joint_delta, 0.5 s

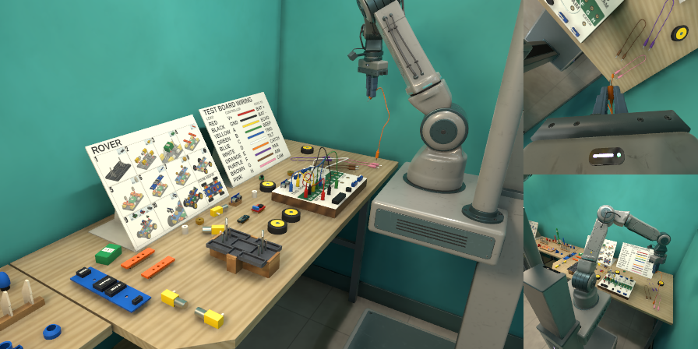R joints -7 34 -73 104 -149 -66 -132, 369 -350 318, -5 -7 -100, 84 -55 0, 10. Torso joints 533. Base. Camera -73 1168 609, 47 -80 -38, -85 -52 2

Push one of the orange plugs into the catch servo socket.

R472521510558512572506490 B500500500
